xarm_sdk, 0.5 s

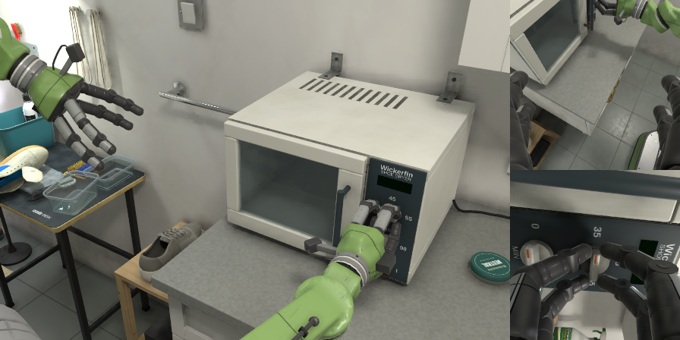R 793 -288 1054, 100 1 0, -1 12 99, 7, tips 18 -10 145, 18 13 146, -18 9 145, -18 -14 146. L 583 113 1197, 36 -70 -61, -89 -46 0, 126, tips 18 74 147, 18 -74 147, -18 -74 147, -18 74 147. Camera 66 -489 1559, 73 47 -49, 54 -84 0
right.set_servo_cartesian([793.3, -287.6, 1054.4, 89.8, 7.1, 90.7])
right.set_gripper_position(46)
right.move_thumb(18.2, -10.0, 144.6)
right.move_index(18.4, 12.8, 145.8)
right.move_middle(-18.4, 9.4, 144.6)
right.move_ring(-18.4, -13.7, 145.9)
left.set_servo_cartesian([583.4, 113.3, 1197.2, 179.7, -52.1, -62.2])
left.set_gripper_position(850)
left.move_thumb(18.4, 74.0, 146.6)
left.move_index(18.4, -74.1, 146.5)
left.move_middle(-18.4, -74.1, 146.5)
left.move_ring(-18.4, 74.1, 146.5)

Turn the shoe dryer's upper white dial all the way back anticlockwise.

right.set_servo_cartesian([781.2, -287.2, 1054.7, 89.8, 7.2, 90.7])
right.set_gripper_position(235)
right.move_thumb(18.2, -26.2, 146.2)
right.move_index(18.4, 27.5, 146.2)
right.move_middle(-18.4, 26.1, 146.1)
right.move_ring(-18.4, -28.8, 146.7)
left.set_servo_cartesian([583.4, 113.4, 1197.2, 179.7, -52.1, -62.2])
